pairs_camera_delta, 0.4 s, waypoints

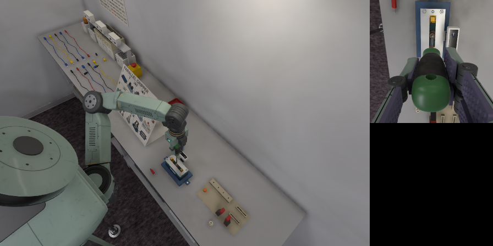R -37 117 962, -4 59 81, 74 -52 41, 30. Base. Camera 1094, 3 -59 -81

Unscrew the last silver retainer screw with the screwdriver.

position x=+19 y=+42 z=-28 rotation rx=-0.4 ry=+5.5 rz=+7.3 grip=-30 | base forward=+0 left=+0 turn_left=+0.0
